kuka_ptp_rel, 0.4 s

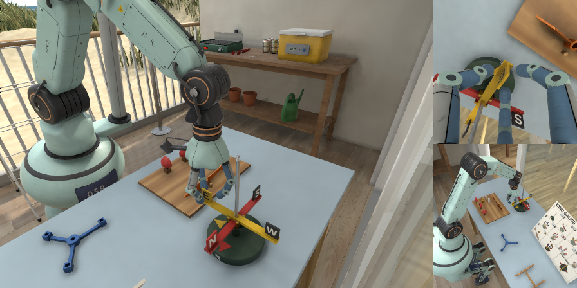R joints -11 20 100 -6 50 -76, 468 79 856, 1 -4 -100, -1 100 -4, 37, tips 0 -26 147, 23 13 147, -23 13 146. Torso joints 155. Base. Camera 758 -238 1240, -55 66 -51, 78 63 -2

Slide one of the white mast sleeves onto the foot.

PTP_REL {A1 -0.83, A2 -2.51, A3 -0.23, A4 0.02, A5 2.80, A6 0.58}
GRIP(36.8)
